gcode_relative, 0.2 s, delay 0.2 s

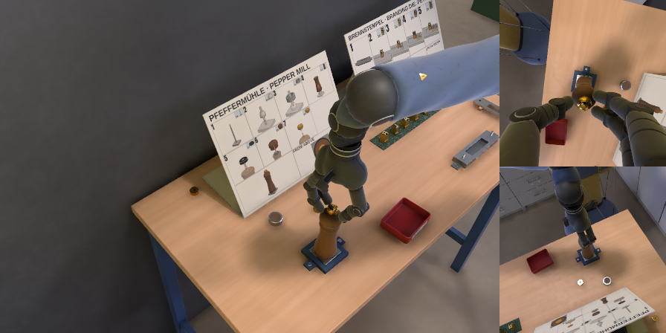R 638 -219 188, 0 0 -100, 99 15 0, 32, tips 0 -28 177, 15 26 178, -15 26 178. Base. Camera 237 337 1034, 53 -43 -73, -63 -77 -1

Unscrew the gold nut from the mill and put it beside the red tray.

G91 G1 X-0.2 Y-0.1 Z0.4 A0.1 B0.1 C0.3 S22.5
M100 (thumb) 0.0 6.9 0.0
M100 (index) 0.0 -7.9 -0.1
M100 (middle) 0.0 -6.6 0.0
